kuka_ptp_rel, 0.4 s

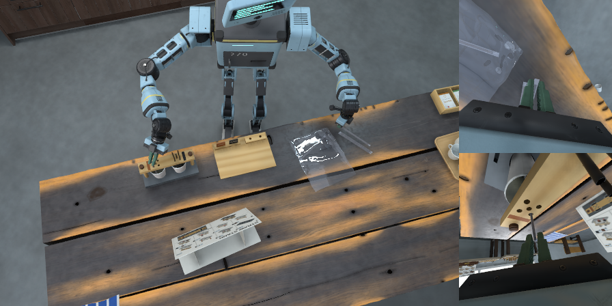R joints 92 55 -79 77 44 -58 59, 674 -482 979, 63 -30 -72, 43 90 -1, 10. L joints 14 50 8 96 50 -97 51, 363 538 808, 0 0 -100, -78 62 0, 9. Torso joints 471. Base. Camera 1390 -88 2741, -40 0 -92, -1 100 0

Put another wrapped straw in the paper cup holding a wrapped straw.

R: PTP_REL {A1 2.10, A2 6.44, A3 0.97, A4 15.62, A5 3.62, A6 -2.65, A7 -3.94}
R: GRIP(31.6)
L: PTP_REL {A1 -5.77, A2 -2.26, A3 2.29, A4 11.69, A5 -3.68, A6 6.45, A7 0.16}
L: GRIP(6.0)
